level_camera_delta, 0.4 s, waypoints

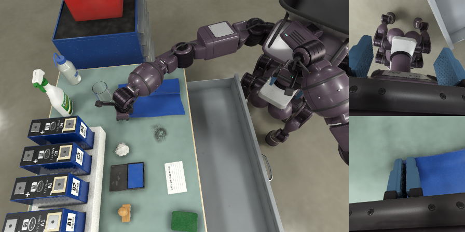R -296 893 504, -31 95 5, -16 -10 98, 5. L 396 693 502, 0 100 0, -76 0 65, 94. Camera 1763, -4 87 49, 100 5 0

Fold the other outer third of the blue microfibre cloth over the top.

R499484507497500499496 L500500499
